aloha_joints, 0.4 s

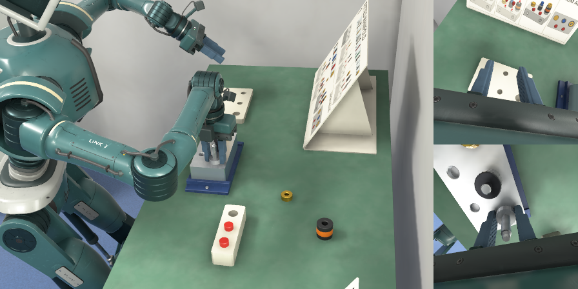R joints 79 31 -80 105 -99 96 5, 433 -93 935, 1 1 -100, 92 -39 0, 29. L joints 75 79 -73 136 -132 63 59, 468 275 1030, 76 -8 -65, -11 -99 0, 38. Torso joints 387. Base. Camera 460 -1264 1799, -1 82 -58, 100 -4 -8
[1.306, 1.376, -1.275, 2.368, -2.296, 1.107, 1.030, 0.35, 1.373, 0.543, -1.392, 1.824, -1.721, 1.677, 0.086, 0.26, 0.387, 0.000, 0.000, 0.000]

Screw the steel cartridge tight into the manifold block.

[1.306, 1.376, -1.274, 2.370, -2.298, 1.109, 1.032, 0.35, 1.351, 0.549, -1.365, 1.830, -1.731, 1.696, 0.977, 0.16, 0.387, 0.000, 0.000, 0.000]
